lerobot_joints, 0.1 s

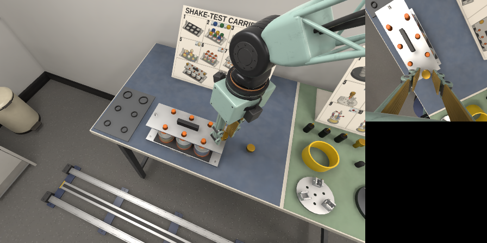R joints 28 33 102 1 45 8, 702 -349 114, 1 1 -100, -59 -81 -2, 44. Torso joints 59. Base. Camera 713 -27 680, 20 -47 -86, -92 -39 0
{"j1.pos": 27.8, "j2.pos": 32.9, "j3.pos": 102.0, "j4.pos": 1.2, "j5.pos": 44.8, "j6.pos": 7.5, "grip.pos": 25, "t1.pos": 59.0, "forward.pos": 0.0, "left.pos": 0.0, "turn_left.pos": 0.0}

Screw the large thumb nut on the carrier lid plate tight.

{"j1.pos": 27.8, "j2.pos": 33.0, "j3.pos": 101.9, "j4.pos": 1.3, "j5.pos": 45.1, "j6.pos": -8.0, "grip.pos": 25, "t1.pos": 59.0, "forward.pos": 0.0, "left.pos": 0.0, "turn_left.pos": 0.0}
